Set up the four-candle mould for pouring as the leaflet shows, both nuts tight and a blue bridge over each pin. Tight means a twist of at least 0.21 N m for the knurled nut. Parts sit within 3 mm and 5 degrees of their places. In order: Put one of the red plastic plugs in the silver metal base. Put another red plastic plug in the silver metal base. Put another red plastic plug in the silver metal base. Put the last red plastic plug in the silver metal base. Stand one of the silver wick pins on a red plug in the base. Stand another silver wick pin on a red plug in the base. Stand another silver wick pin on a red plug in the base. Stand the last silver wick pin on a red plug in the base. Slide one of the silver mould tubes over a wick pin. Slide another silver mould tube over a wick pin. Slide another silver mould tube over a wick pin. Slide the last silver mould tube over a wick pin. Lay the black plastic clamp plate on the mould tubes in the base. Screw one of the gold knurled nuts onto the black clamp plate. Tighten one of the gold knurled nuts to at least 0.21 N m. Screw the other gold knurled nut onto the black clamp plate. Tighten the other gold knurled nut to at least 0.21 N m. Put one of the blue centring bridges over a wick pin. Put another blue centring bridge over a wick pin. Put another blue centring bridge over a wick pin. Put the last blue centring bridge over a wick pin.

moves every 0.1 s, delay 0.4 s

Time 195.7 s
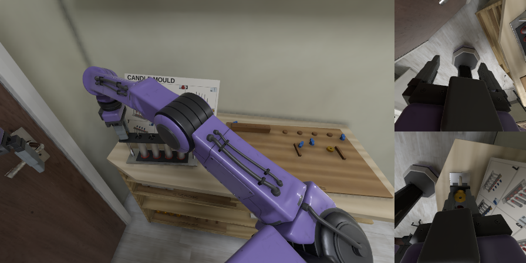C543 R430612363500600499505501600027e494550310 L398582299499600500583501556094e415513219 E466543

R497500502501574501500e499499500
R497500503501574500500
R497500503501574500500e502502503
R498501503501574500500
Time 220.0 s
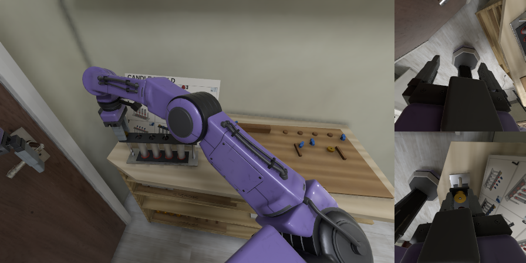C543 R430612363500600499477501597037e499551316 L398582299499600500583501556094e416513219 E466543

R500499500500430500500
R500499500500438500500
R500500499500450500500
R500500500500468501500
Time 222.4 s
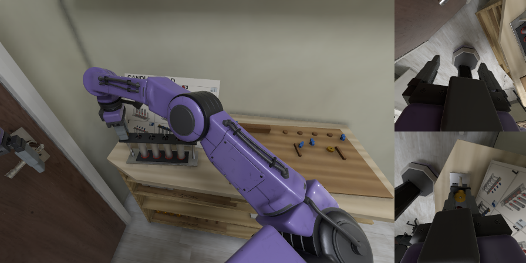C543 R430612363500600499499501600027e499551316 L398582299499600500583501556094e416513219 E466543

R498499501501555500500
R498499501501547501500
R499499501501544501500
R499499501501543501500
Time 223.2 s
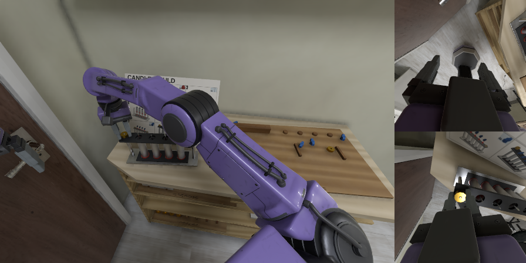C543 R430612363500600500596500529027e497549312 L398582299499600500583501556094e416513219 E466543

R499499502501542500500
R499499502501542500500
R499499502501540500500
R499499502501534500500
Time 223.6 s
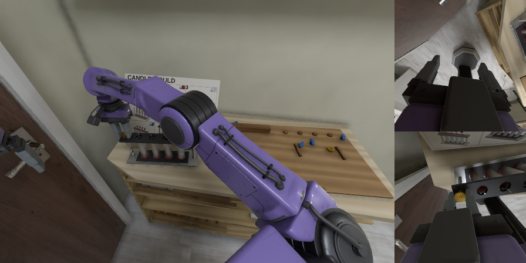C543 R430612363500600500599500484027e496550312 L398582299499600500583501556094e416513219 E466543

R499499502501526500500
R500500500500494500500
hold
hold
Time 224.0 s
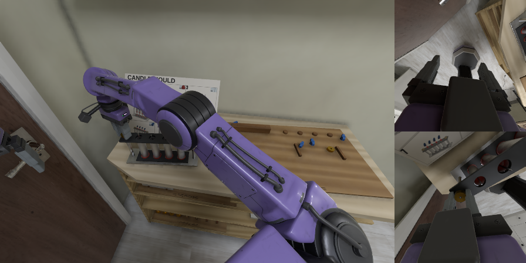C543 R430612364500600501583500445027e495550311 L398582299499600500583501556094e416513219 E466543

hold
hold
R500500500500506500500
R500500500500512500500
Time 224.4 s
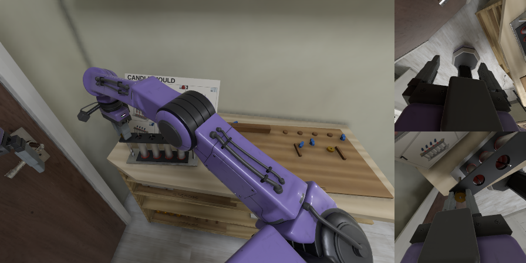C543 R430612363500600501585500448027e495549311 L398582299499600500583501556094e416513219 E466543

R499500501500517500500
R499500501500516500500
R499500500500512500500
R499500500
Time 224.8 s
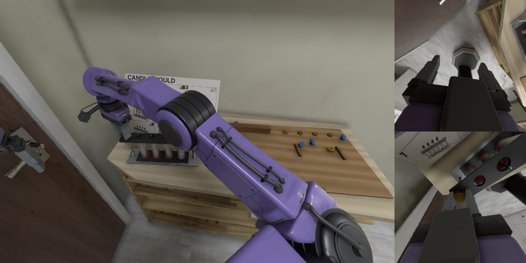C543 R430612363500600501584500446027e495549311 L398582299499600500583501556094e416513219 E466543

hold
hold
hold
R499500500500501500515
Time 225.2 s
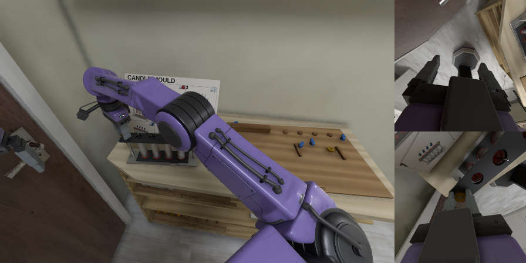C543 R430612364501600500576500435027e495550311 L398582299499600500583501556094e416513219 E466543

R499500500500501500511
hold
hold
R501498500
R501488500
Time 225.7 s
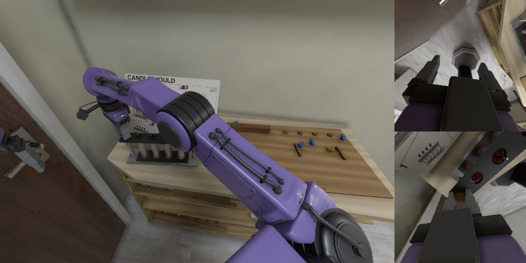C543 R430612364500600501575500434040e495550311 L398582299499600500583501556094e416513219 E466543

R504477500500499500500
R518470501500495500500
R537470502500490500504
R555478502500485500500
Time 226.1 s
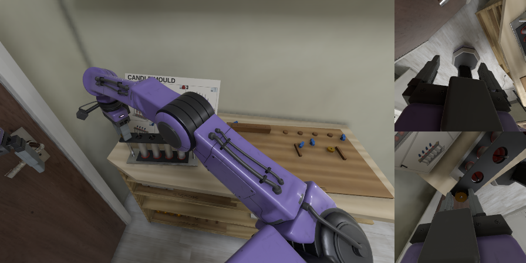C543 R430612363501600500575500434038e495550310 L398582299499600500583501556094e416513219 E466543

R567487501500482500497
R574494501500480500500
R577497501499479500500
R578498501499478500500
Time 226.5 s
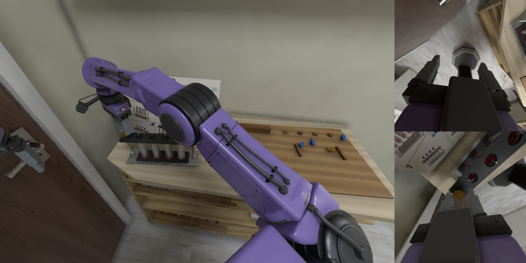C543 R437604364500600501579500438042e501538308 L398583299499600500583501556094e416513219 E466543

R578499500499478499500
R577500500500478499500
R576501501500478499505
R575502502500478499500
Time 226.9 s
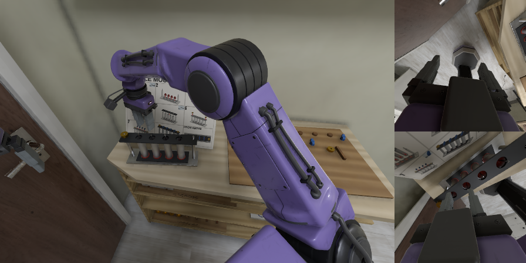C543 R459601365500600501590501457039e516522305 L398582299499600500583501556094e416513219 E466543

R575502502499479499497
R575501503499479499500e558491498
R576500503499479500500
R576501503500478500500
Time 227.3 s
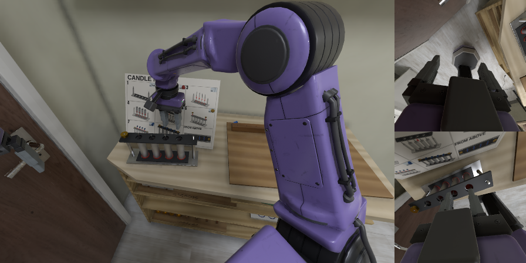C543 R483601365499600501598501479044e532514303 L398582299499600500583501556094e416513219 E466543

R576503502500478499500e541496487
R576504503500478499500e509491479
R576504504500479499504e487489477
R576504505500479499500e483491482
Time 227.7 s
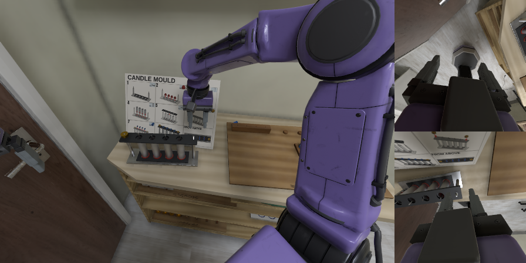C543 R506601366499600501600501502041e551512301 L398583299499600500583501556094e416513219 E466543

R577505506501479499497e491496491
R578508507500479499500e502500499
R579509507500479499500e510503505
R578510506500479499500e514504508
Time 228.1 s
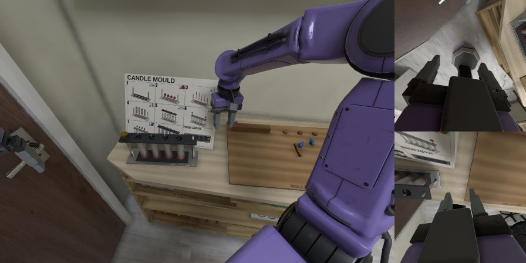C543 R529603367498600500597501526045e553509295 L398582299499600500583501556094e416513219 E466543

R576510504501479499500e517505509
R574511502501479499500e520507510
R575512502501479499505e522509512
R576513503500479499500e520512516
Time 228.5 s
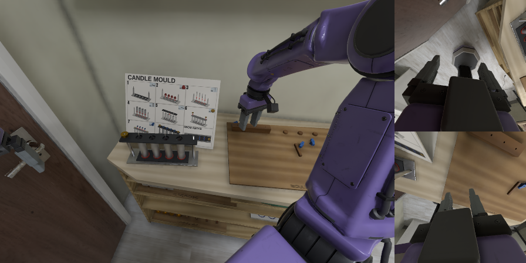C543 R553605368498600500588502548042e556509296 L398582299499600500583501556094e416513219 E466543

R576513503500480499497e517514520
R576514503500480499500e514517523
R576513504500479498500e514519526
R577513505501479498500e516523529
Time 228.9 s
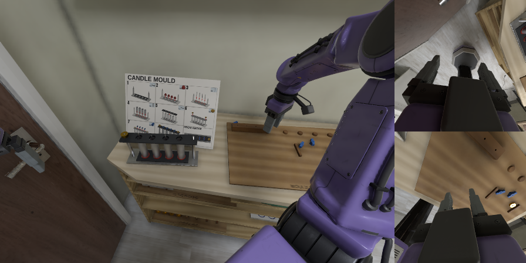C543 R576609369498600500575501567047e563512299 L398583299499600500583501556094e416513219 E466543

R578513506501479498500e519527530
R578513505501479499500e521531530
R578514504500479499504e524536530
R577516502500479499500e528541528
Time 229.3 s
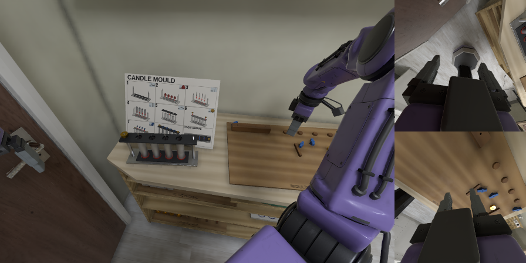C543 R599613370498600499558502582045e568517307 L398582299499600500583501556094e416513219 E466543

R574519502501479498500e535544521
R566527502501481498500
R556534501501484498500
R539536500500489499500
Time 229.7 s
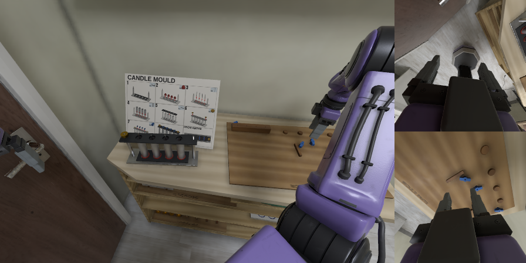C543 R623618372498600499538502593049e576528316 L398582299499600500583501556094e416513219 E466543

R522533499500494499503
R510522500
R503511500501500499495
hold
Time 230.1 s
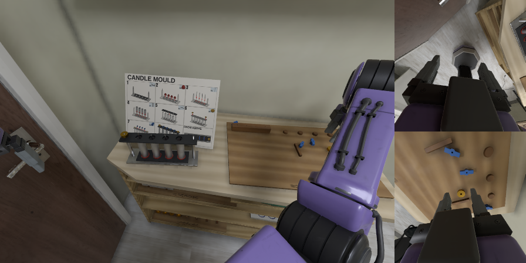C543 R643626372498600499519501598049e588542319 L398582299499600500583501556094e416513219 E466543

hold
hold
hold
hold
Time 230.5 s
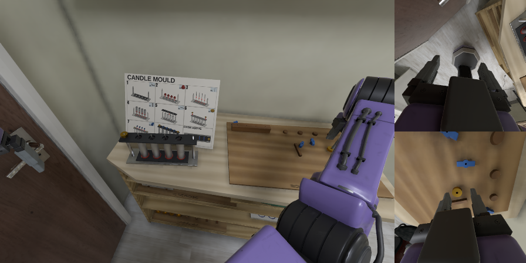C543 R647633372498600499515501599047e590546320 L398582299499600500583501556094e416513219 E466543

R502506495
R503513490
R503521489
R502523493
R501517497
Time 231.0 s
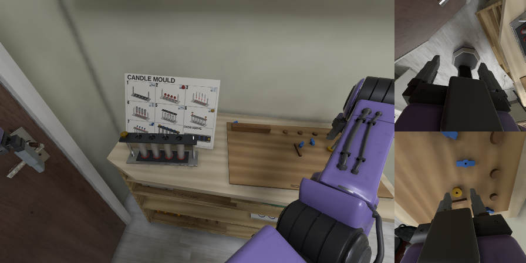C543 R647634372499600500515501599047e590546320 L398582299499600500583501556094e416513219 E466543

R500510499500500499500
hold
hold
hold
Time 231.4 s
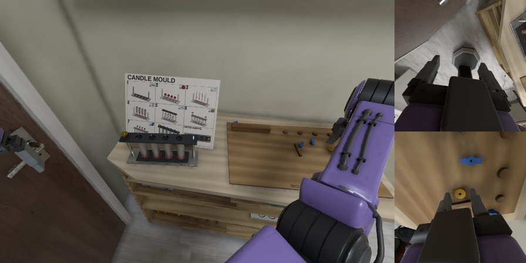C543 R648640369499600500515501599047e591548320 L398582299499600500583501556094e416513219 E466543

R500500500
R500500500500500500460
R500500500500500500460
R500500500500500500465
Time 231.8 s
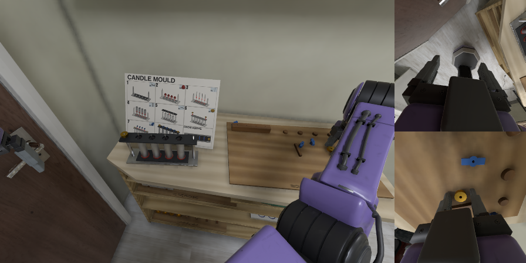C543 R648641369499600500515501599047e591548320 L398582299499600500583501556094e416513219 E466543

hold
hold
hold
hold
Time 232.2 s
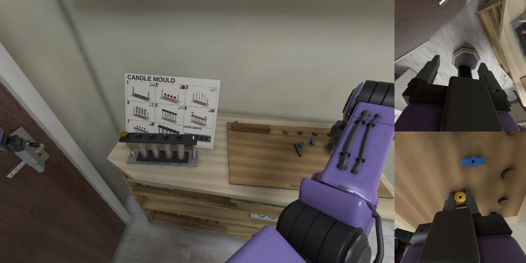C543 R648641369499600500515501599027e591548320 L398582299499600500583501556094e416513219 E466543

hold
R498488500
R492478499500498500500
R474471498500492500500
R454471497500486500500e467457495
R438474495500481500500e454454497
R430478494499478501500e450456495
R427481493499477501500e451460491
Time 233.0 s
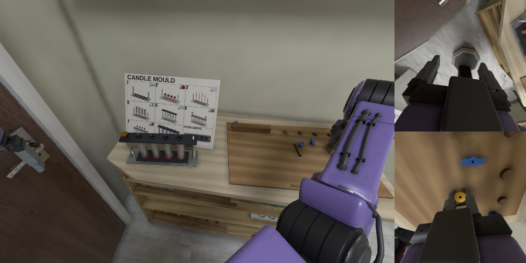C543 R646638369499600500514500599027e589544319 L398582299499600500583501556094e415513219 E466543

R426483494499477501500
R425483494499476501500
R424483494499476501500
R424483495499476501500
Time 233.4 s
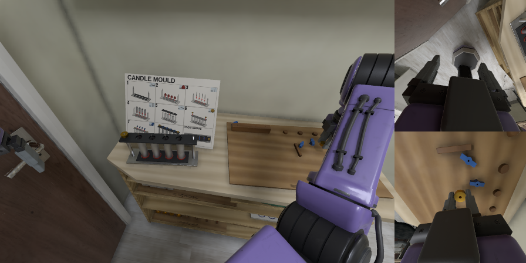C543 R628630368500600500495500600027e575530318 L398582299499600500583501556094e416513219 E466543

R424483495500476501500e461476478
R425484496500476500500e462479477
R426484496500476500500e465482477
R427484496499476500500e469485476
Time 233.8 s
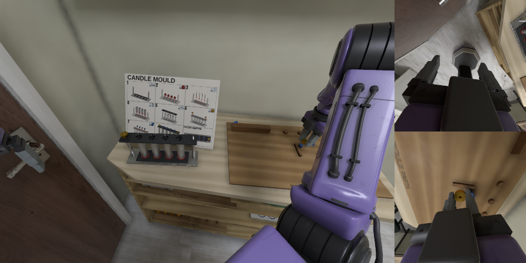C543 R605625366500600499470501595027e561519312 L398582299499600500583501556094e416513219 E466543

R427484495499477501500e471487476
R427484496499476501500e473489477
R427483496500476501500e475491477
R426483496500476501500e477492478
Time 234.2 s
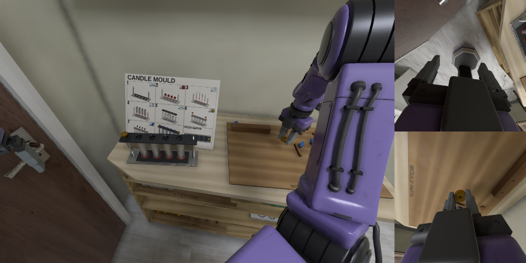C543 R582620365500600500447501584027e550513304 L398582299499600500583501556094e416513219 E466543

R426483495500476501500e478494479
R425484495499477501500
R425484495499477501500
R424483495499477501500
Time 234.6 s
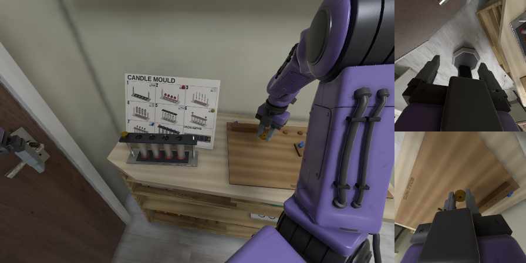C543 R560615364500600499427501568027e541510297 L398582299499600500583501556094e416513219 E466543

R425482494500476501500e482500487
R425482495500476501500
R426484495500476501500
R427484496500477501500
